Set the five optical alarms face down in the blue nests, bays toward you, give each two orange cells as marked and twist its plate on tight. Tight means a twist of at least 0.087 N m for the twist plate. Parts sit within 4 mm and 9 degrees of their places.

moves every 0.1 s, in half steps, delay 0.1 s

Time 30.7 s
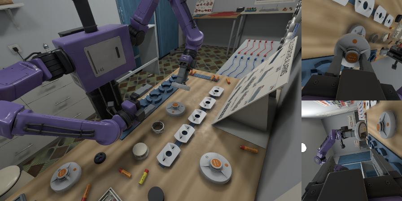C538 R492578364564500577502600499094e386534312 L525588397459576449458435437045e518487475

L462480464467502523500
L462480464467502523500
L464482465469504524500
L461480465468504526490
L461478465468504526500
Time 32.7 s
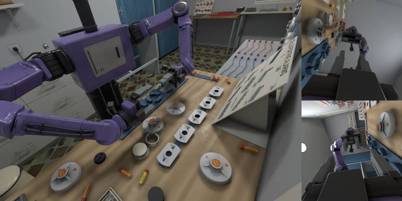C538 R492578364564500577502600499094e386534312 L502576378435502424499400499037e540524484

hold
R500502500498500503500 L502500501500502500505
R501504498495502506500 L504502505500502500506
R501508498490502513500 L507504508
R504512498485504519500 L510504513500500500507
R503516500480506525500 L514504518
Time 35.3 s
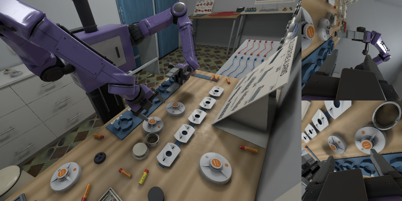C538 R494594359537586535426550455094e412489342 L511579387434502425499400498070e539525491

R500512493483506522500e534488538
R499516492476508532500e560474576
R498518493472510536500e572474596
R498516493471510538500
R496514492472510539500
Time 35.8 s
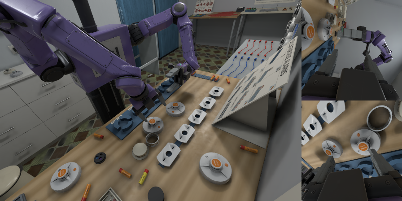C538 R494596358525594524418534453094e417487349 L511579387434502425499400498070e539525491

R495514491472510539500
R495514491474508538500e561514575
R496512492476508532500e551520552
R496510492479506527500e538522529
R496508495484506521500e527520514
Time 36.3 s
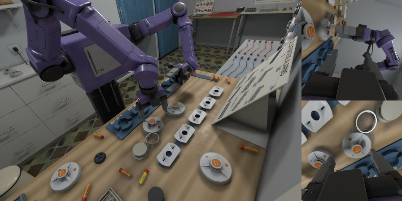C538 R493599356499600504410501456094e431488366 L511579387434502425499400499070e539525491

R498506496489504514500e519516505
R500502497494502508500
hold
hold
hold
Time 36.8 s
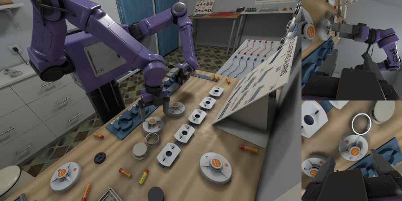C538 R493600355489599496410489459094e435491368 L511579387434502425499400499070e539525491

R500506500500500500497
R500514500500500500495e503508487
R500526500e507514475
R500534500e507520468
R498538499e512522474
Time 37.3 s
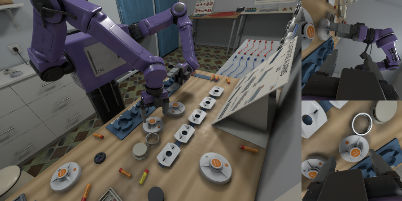C538 R493603355489599496410488459089e435492366 L511579388434502425499400499070e539525491

R498538499500500500497e513522483
R498534499500500500507e513518487
R500530500e510518487
R500524500e507514485
R498518499e502512484
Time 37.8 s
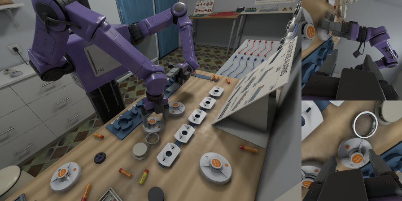C538 R492611355489599496410488459086e438497362 L511579387434502425499400499070e539525491

hold
hold
hold
hold
R500500500500500500474
hold
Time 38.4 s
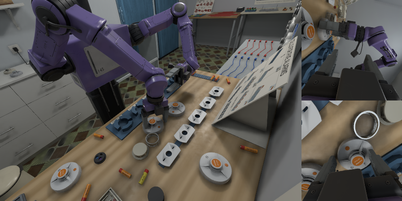C538 R492612355489599496410488459086e438497360 L511579387434502425499400499070e539525491

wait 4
R499498502
R499496502
R499490502
R502484501
R502478501
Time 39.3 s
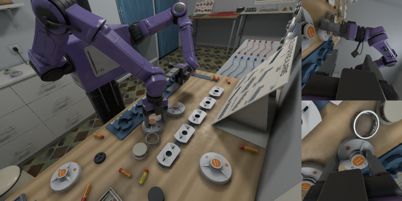C538 R492611355489599496410488459072e438497360 L511579387434502425499400499070e539525491

R502476504501498498500
R502474504501492498500
R502474507500486500500
R498476509502478501500
R497476510502474501500
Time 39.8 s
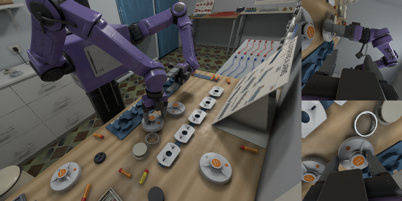C538 R493606356490599496412489454072e436495361 L511579387434502425499400499070e539525491

R495476509500468500500
R497476508500466500500
R497476508500464500500
R498478506500464500500
R500478507502466497500
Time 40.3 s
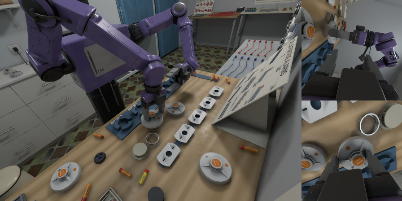C538 R492602358491599494425489435072e433492360 L511579387434502425499400499070e539525491

R500480507506472495500e477492475
R500480507510480490500e470494464
R500482507515486487500e464496455
R501484506519492482500
R502484504523496480500
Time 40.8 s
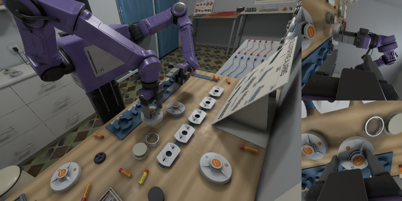C538 R492597360499600501437500422072e426490353 L511579387434502425499400499070e539525491

R504486505525498477500
R502486507527500478500
R502486507527500478500
R501486506527500478500
R502484504525500477500
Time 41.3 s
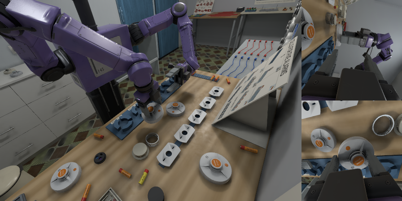C538 R493595361513598517439521424072e418491343 L511579387434502425499400499070e539525491

R501484506525500477500
R504482505525500477500
R502482507527500478500
R504482505527500478500
R502484504526500480500
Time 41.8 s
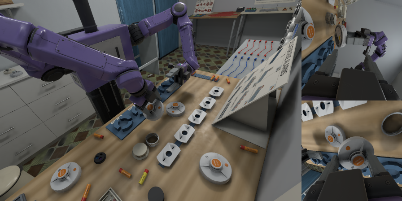C538 R493591362529588537445547431072e405498329 L511579387434502425499400499070e539525491

R503486502523500480500
R503488502518500483500
R502490501514500488500
R502490501509500492500
R502494501506500495500
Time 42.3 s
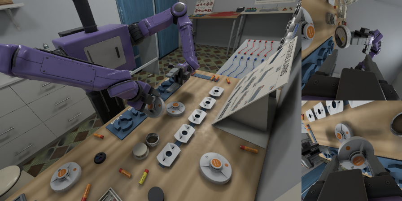C538 R494588362538579548451561438072e398506322 L511579387434502425499400498070e539525491

hold
hold
hold
R499500502501500498500
R499500502502500497500
R499498502508500493500
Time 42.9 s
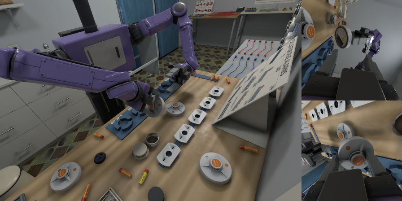C538 R494588363539578549452563439072e398507322 L511579387434502425499400499070e539525491

R500496503512500491500
R500492503515500487500 L498500499
R502490504519500482500 L497500498500500500503
R502488504523500480500 L495500494
R502486504524500478500 L490500490500500500503
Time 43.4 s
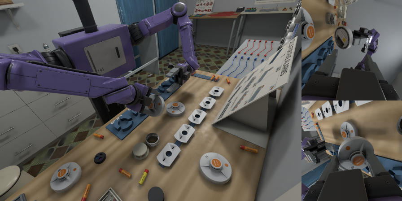C538 R494586363546569556458572445072e392515317 L511579387434502425499400499073e539525491

R503486502526500480500 L489500484
R503488502524500478500 L488502483500500500503
R503488502524500478500 L489502481
R502488504524502478500 L489504481500500500503
R501486506524502478500 L489504479
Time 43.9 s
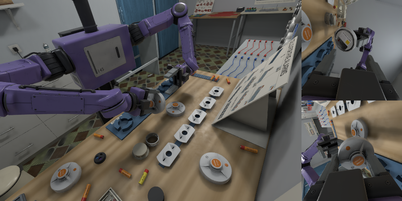C538 R495584364554553566468585458072e387525313 L509579384434501425499400499079e540526488

R501486506524500478500 L489504479500498500503
R499486504524500478500 L487502480
R499488502524500478500 L488502483
R499488502524500478500 L488502486500500500500
R498488499524500478500 L490502487500500500503
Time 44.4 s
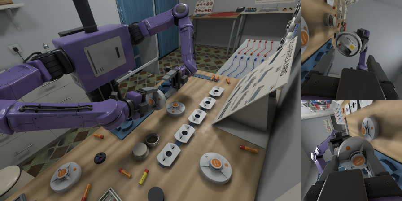C538 R495581365560532573482595473072e382538312 L506580380435501424500400499085e540526485

R499488502522500481500 L492502491
R502488501519500485500
R500492503513500490500 L497500498
R500494503508500493500
R500498503504500495500
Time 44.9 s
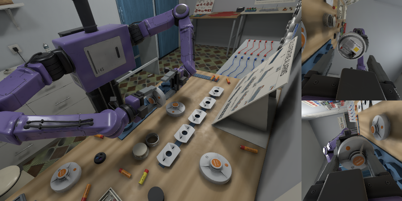C538 R495579365563514576493599488072e380547312 L505580378435501424500400498088e541527483

hold
hold
hold
L501498498503500502500
L500498497505500506497
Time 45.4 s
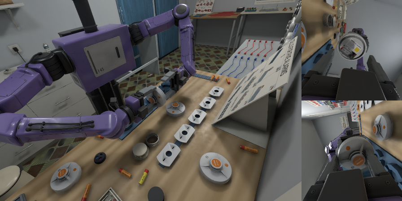C538 R495578365563511576495599489072e380548312 L505580378435501424500400498088e541527483

L499496494510500513507
L498496493515500519507e498490486
L497496490523500525500
L496496489528500529497
L495496486530500533500
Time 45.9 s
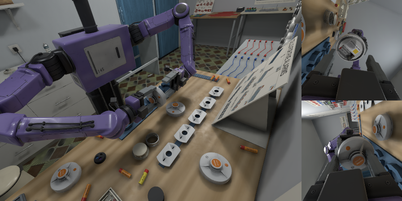C538 R495578365563511577495599489072e380548312 L505579376434501425514402486079e540525480

L497496485530500533497
L498496486529500535500
L498496486530500533497
L498496486530500533500
L497496485530500533497
